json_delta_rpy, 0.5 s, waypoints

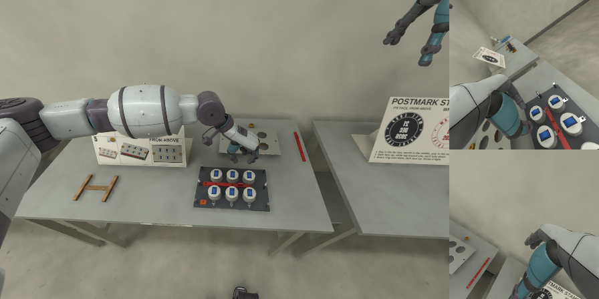R 662 -466 494, 1 0 -100, 100 0 1, 119, tips 21 -14 152, 30 130 154, 6 130 155. L 530 -49 140, 1 0 -100, 0 100 0, 17, tips 21 -32 153, 23 -85 155, 9 -54 93. Base. Head 3 50. Camera 136 4 663, 65 3 -76, 4 -100 0

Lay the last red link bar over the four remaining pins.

{"right": {"position": {"x": 7.0, "y": -0.2, "z": -3.9}, "rotation": {"roll": 0.0, "pitch": 0.5, "yaw": 0.0}, "thumb": {"thumb_x": 0.0, "thumb_y": 0.1, "thumb_z": 0.0}}, "left": {"position": {"x": 4.9, "y": 0.2, "z": -2.4}, "rotation": {"roll": 0.0, "pitch": 0.5, "yaw": 0.0}, "thumb": {"thumb_x": 0.5, "thumb_y": -0.2, "thumb_z": 0.2}, "index": {"index_x": -0.4, "index_y": -0.2, "index_z": -0.1}, "middle": {"middle_x": 0.0, "middle_y": -0.1, "middle_z": 0.2}}, "base": {"forward": 59.8, "left": -1.0, "turn_left": -0.1}}
